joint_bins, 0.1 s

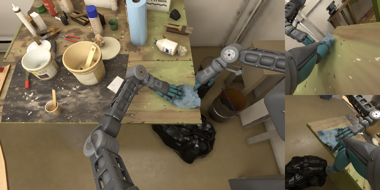R joints 90 36 -109 83 121 -57 -68, 542 -127 820, 3 -14 -99, -19 97 -14, 41, tips 15 12 125, 15 93 125, 6 44 74, -10 40 66. L joints 48 26 -52 70 97 -79 -88, 542 78 768, 3 -21 -98, 38 91 -18, 30, tips 56 -104 74, 25 -143 97, 3 -154 101, -18 -145 97. Torso joints 359. Base. Camera 145 215 1587, 46 -3 -89, -13 -99 -4

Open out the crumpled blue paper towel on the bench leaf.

127 128 129 126 128 127 126 68 128 128 128 128 126 127 128 128 128 128 128 128 128 129 128 128 128 128 128 39 128 128 128 128 128 128 129 129 128 128 128 128 128 128 128 128
